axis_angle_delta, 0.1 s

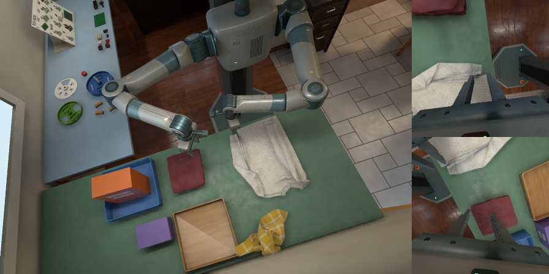R 477 -402 211, 0 0 -100, 84 -54 0, 60. L 399 -184 115, 0 0 -100, -100 1 0, 38. Base. Camera 898 -292 1244, -40 -4 -91, 27 95 -16

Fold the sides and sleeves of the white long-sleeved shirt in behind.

right position: 0.0 0.0 0.0
left position: 0.0 -0.1 -0.4
base: 0.0 0.0 0.0
